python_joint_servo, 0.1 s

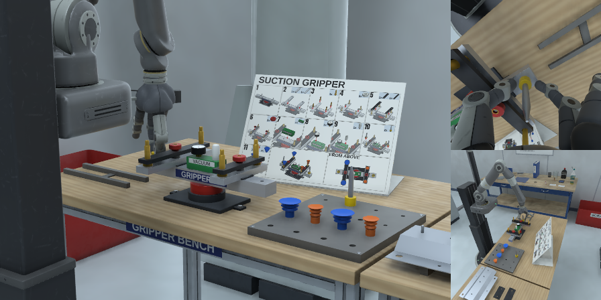R joints -14 37 5 122 -11 23 -36, 487 145 106, 2 3 -100, 61 79 3, 36, tips 0 -31 176, 30 125 157, 0 29 178, -30 124 157. Torso joints 941. Base. Camera -924 -1084 555, 79 57 -24, 58 -81 -1
arm.servo_j([-0.237, 0.639, 0.087, 2.129, -0.193, 0.403, -0.622])
arm.gripper.move(0.036)
arm.move_thumb(0.000, -0.031, 0.176)
arm.move_index(0.030, 0.125, 0.157)
arm.move_middle(0.000, 0.029, 0.178)
arm.move_ring(-0.030, 0.124, 0.157)
torso.move(0.941)
base.move(0.000, 0.000, 0.000)

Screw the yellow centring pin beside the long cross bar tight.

arm.servo_j([-0.236, 0.638, 0.087, 2.131, -0.193, 0.401, -0.622])
arm.gripper.move(0.028)
arm.move_thumb(0.000, -0.027, 0.176)
arm.move_index(0.030, 0.124, 0.157)
arm.move_middle(0.000, 0.024, 0.178)
